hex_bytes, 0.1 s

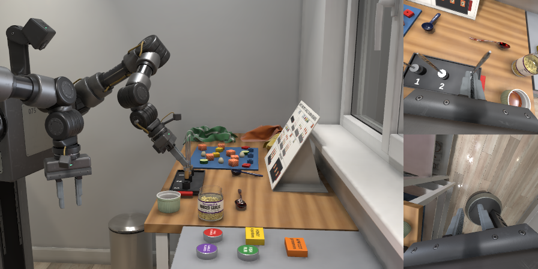R -348 409 1061, 0 100 0, -89 0 -46, 32. L -63 402 1418, 65 76 -4, -6 0 -100, 4. Base. Camera 511, 0 21 98, 100 0 0

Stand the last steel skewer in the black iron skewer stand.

800800800800800800B50800800800800800800FFF800800800
